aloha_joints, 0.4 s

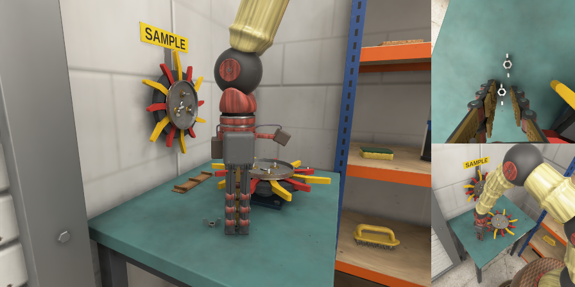R joints 2 28 41 89 0 22 -25, 557 -22 20, 0 0 -100, 39 -92 0, 24. Torso joints 317. Base. Camera 430 372 260, 39 -90 -21, -92 -39 0
[0.042, 0.491, 0.709, 1.556, -0.008, 0.383, -0.436, 0.18, 0.317, 0.000, 0.000, 0.000]

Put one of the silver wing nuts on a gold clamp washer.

[0.042, 0.491, 0.709, 1.556, -0.010, 0.383, -0.435, 0.00, 0.317, 0.000, 0.000, 0.000]
